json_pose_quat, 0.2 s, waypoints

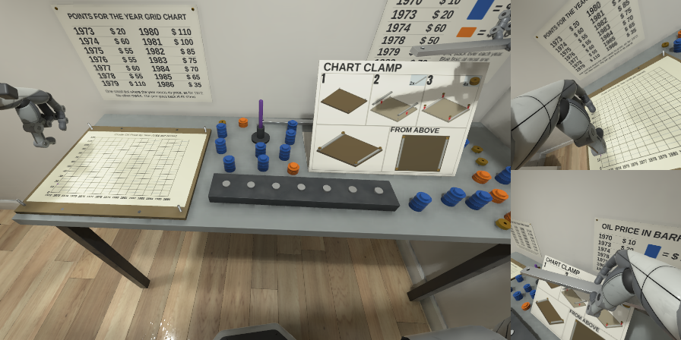R 546 -549 1117, 7 54 -84, 99 4 11, 6, tips 17 36 122, 19 68 124, 7 48 68, -11 47 60. L 601 400 944, 0 0 -100, -100 0 0, 21, tips 15 -25 122, 17 -77 124, 6 -47 80, -11 -44 71. Base. Camera 134 -16 1274, 67 -8 -74, -12 -99 0
{"right": {"position": [0.546, -0.549, 1.117], "rotation": [0.165, -0.655, -0.701, -0.231], "gripper": 0.006, "thumb": [0.017, 0.036, 0.122], "index": [0.019, 0.068, 0.124], "middle": [0.007, 0.048, 0.068], "ring": [-0.011, 0.047, 0.060]}, "left": {"position": [0.601, 0.400, 0.944], "rotation": [0.000, -0.707, 0.708, 0.003], "gripper": 0.021, "thumb": [0.015, -0.025, 0.122], "index": [0.017, -0.077, 0.124], "middle": [0.006, -0.047, 0.080], "ring": [-0.011, -0.044, 0.071]}, "base": [0.000, 0.000, 0.000]}

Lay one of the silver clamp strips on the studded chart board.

{"right": {"position": [0.545, -0.545, 1.119], "rotation": [0.161, -0.656, -0.700, -0.231], "gripper": 0.000, "thumb": [0.023, 0.053, 0.115], "index": [0.021, 0.053, 0.117], "ring": [-0.011, 0.045, 0.061]}, "left": {"position": [0.600, 0.402, 0.943], "rotation": [0.003, -0.706, 0.709, 0.000], "thumb": [0.016, -0.025, 0.122], "middle": [0.007, -0.047, 0.081], "ring": [-0.011, -0.043, 0.071]}, "base": [-0.024, 0.101, 0.053]}
